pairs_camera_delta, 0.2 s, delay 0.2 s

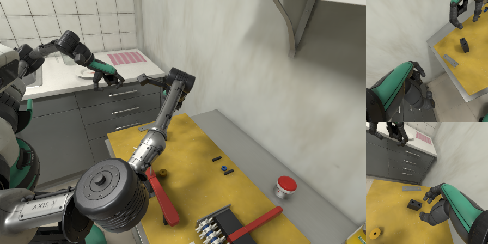R -66 -21 734, -21 80 57, -4 -59 81, 32, tips 15 23 124, 23 71 126, 6 71 125, -10 40 66, -22 39 60. L -299 -128 827, -5 80 59, -87 25 -42, 28, tips 16 -17 107, 16 -77 107, 6 -44 74, -10 -40 66, -22 -39 60. Base. Camera 613, 6 -80 -59

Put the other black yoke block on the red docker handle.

R: position x=-5 y=+20 z=+46 rotation rx=+0.6 ry=-5.7 rz=-3.0 grip=+1 thumb thumb_x=+0 thumb_y=-1 thumb_z=+0 index index_x=+0 index_y=+0 index_z=+0 middle middle_x=+0 middle_y=+0 middle_z=+0 ring ring_x=+0 ring_y=+0 ring_z=+0 little little_x=+0 little_y=+0 little_z=+0 | L: position x=+0 y=+0 z=+0 grip=-1 thumb thumb_x=+0 thumb_y=+0 thumb_z=+0 index index_x=+0 index_y=+1 index_z=+0 middle middle_x=+0 middle_y=+0 middle_z=+0 ring ring_x=+0 ring_y=+0 ring_z=-1 little little_x=+0 little_y=+0 little_z=+0
